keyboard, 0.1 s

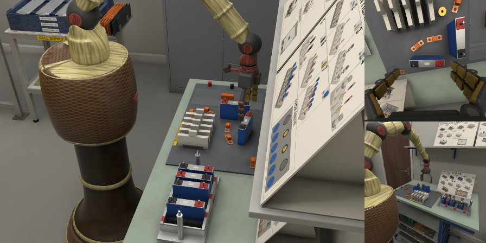R 198 996 1403, -1 100 -1, 37 2 93, 132. Base. Camera 1136, -3 59 80, 100 4 0

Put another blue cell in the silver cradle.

> d1 f3
